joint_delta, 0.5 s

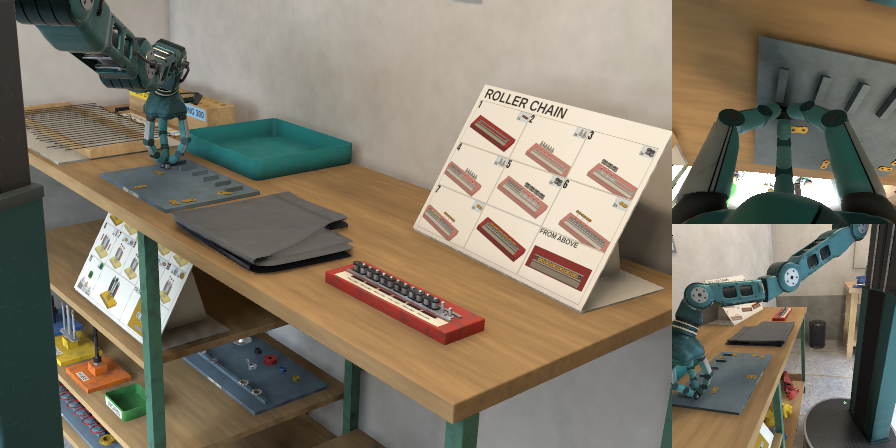R joints -23 57 34 19 -56 150, 649 279 35, 0 0 -100, -67 -74 0, 12, tips 0 -14 152, 12 7 152, -12 7 152. Torso joints 655. Base. Camera -835 -966 551, 83 45 -33, 49 -87 3

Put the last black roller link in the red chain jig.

R500500500500501499492t500505500i496498500m503498500 B500500500
